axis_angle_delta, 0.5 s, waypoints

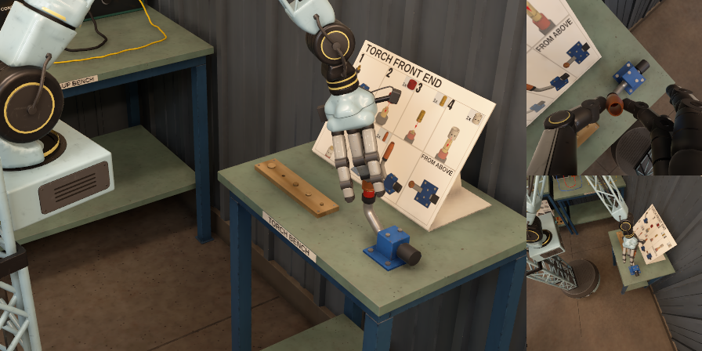R 644 -323 1025, 16 -30 -94, -82 -57 4, 22, tips 0 -24 175, 30 95 176, 0 22 177, -30 96 176. Base. Camera -516 -1257 1880, 59 63 -51, 74 -68 1

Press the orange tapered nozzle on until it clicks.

position: 0.0 0.0 -0.6; rotation: 0.20 -0.13 0.97 0.7; gripper: 0.7; thumb: 0.0 1.7 -0.6; index: 0.0 0.0 0.0; middle: 0.0 -2.8 -1.2; ring: 0.0 0.0 0.0
base: 0.0 0.0 0.1
